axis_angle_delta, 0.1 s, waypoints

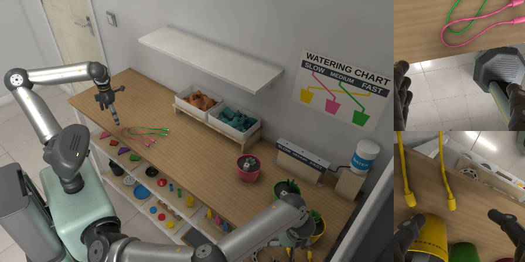R 612 -475 69, 16 18 -97, -73 68 0, 85, tips 0 -56 145, 23 102 129, 0 47 146, -23 102 129. L 327 453 168, 0 0 -100, 0 -100 0, 126, tips 0 76 145, 23 -74 147, 0 -74 147, -23 -74 147. Base. Camera 86 -764 1107, 38 63 -68, 85 -53 -3

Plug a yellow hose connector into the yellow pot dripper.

right position: 0.8 -0.1 -1.1; rotation: -0.55 -0.01 0.83 0.9; gripper: 6.1; thumb: 0.0 1.1 -0.1; index: 0.0 -0.1 0.1; middle: 0.0 -1.5 -1.5; ring: 0.0 -0.1 0.1
left position: 0.0 0.0 0.0
base: 0.0 0.0 0.0
